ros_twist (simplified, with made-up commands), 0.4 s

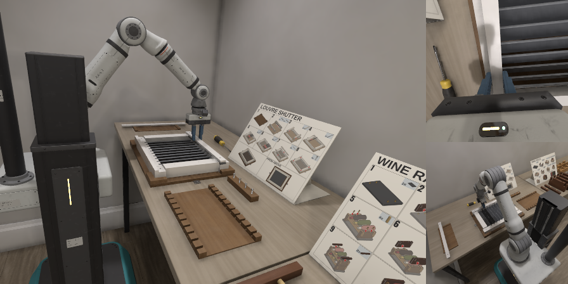R 69 -537 68, 0 -1 -100, 0 100 -1, 24. Base. Camera -984 -58 445, 83 -45 -32, -45 -89 9

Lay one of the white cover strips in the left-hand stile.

twist: {linear: {x: 0.000, y: 0.000, z: -0.010}, angular: {x: 0.00, y: 0.00, z: 0.00}}
gripper: {position: 0.000}
cmd_vel: {linear: {x: 0.000, y: 0.000}, angular: {z: 0.000}}
